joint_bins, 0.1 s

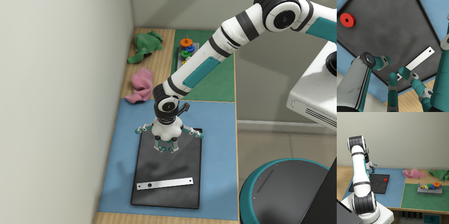R joints -51 52 84 0 44 -70, 449 476 120, 0 0 -100, -51 86 0, 21, tips 0 -18 147, 113 -36 129, 11 15 147, -11 15 147, -113 -37 129. Torso joints 808. Camera -72 1106 1307, 40 -49 -78, -80 -60 -3

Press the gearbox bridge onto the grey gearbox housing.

123 133 120 129 132 124 34 128 128 128 128 128 128 128 128 128 128 128 128 128 128 128 128
